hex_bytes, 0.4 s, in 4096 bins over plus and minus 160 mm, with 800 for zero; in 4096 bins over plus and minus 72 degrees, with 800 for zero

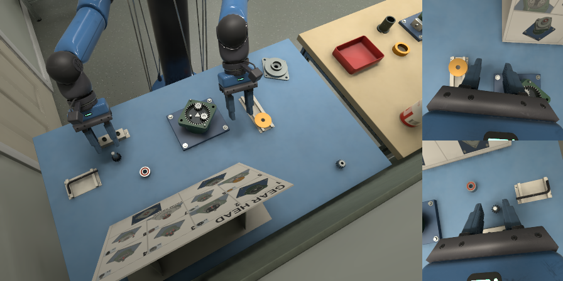R -270 667 276, 25 82 -52, -91 0 -42, 40. L 108 641 372, 18 82 -55, -95 0 -32, 45. Base. Camera 763, 3 92 40, 100 -3 0

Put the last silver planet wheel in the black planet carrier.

800800800800800800944A6F47299886780D78086B800800800
